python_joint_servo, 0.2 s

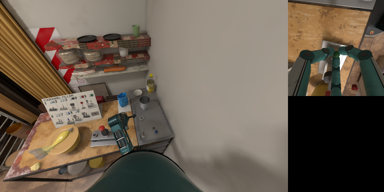R joints -30 8 111 -23 -85 -143, 437 162 1005, 1 5 -100, -98 19 0, 12, tips 0 -13 152, 13 7 152, -13 7 152. Torso joints 840. Base. Head 0 48. Camera 109 0 1733, 67 0 -74, 0 -100 0
arm.servo_j([-0.519, 0.138, 1.930, -0.399, -1.481, -2.501])
arm.gripper.move(0.012)
arm.move_thumb(0.000, -0.013, 0.152)
arm.move_index(0.013, 0.007, 0.152)
arm.move_middle(-0.013, 0.007, 0.152)
torso.move(0.840)
base.move(0.000, 0.000, 0.000)
head.move(0.003, 0.838)

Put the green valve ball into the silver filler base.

arm.servo_j([-0.572, 0.148, 1.928, -0.322, -1.448, -2.587])
arm.gripper.move(0.000)
arm.move_thumb(0.000, -0.008, 0.150)
arm.move_index(0.006, 0.004, 0.149)
arm.move_middle(-0.006, 0.003, 0.149)
